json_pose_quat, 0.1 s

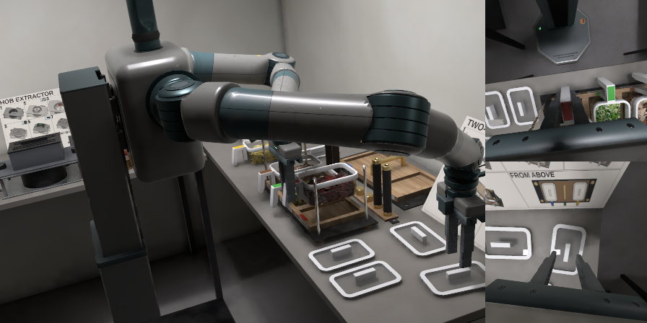R 616 -419 70, 0 0 -100, -16 -99 0, 50. L 366 -19 122, -1 0 -100, 0 100 0, 22. Base. Camera -117 -1295 820, 25 89 -39, 94 -32 -12
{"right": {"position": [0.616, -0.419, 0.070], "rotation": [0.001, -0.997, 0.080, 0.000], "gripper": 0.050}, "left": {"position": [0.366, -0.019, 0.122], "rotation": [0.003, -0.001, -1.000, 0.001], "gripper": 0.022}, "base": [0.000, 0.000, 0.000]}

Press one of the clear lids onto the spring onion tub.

{"left": {"position": [0.366, -0.019, 0.092], "rotation": [-0.006, 0.003, -1.000, 0.001], "gripper": 0.000}}
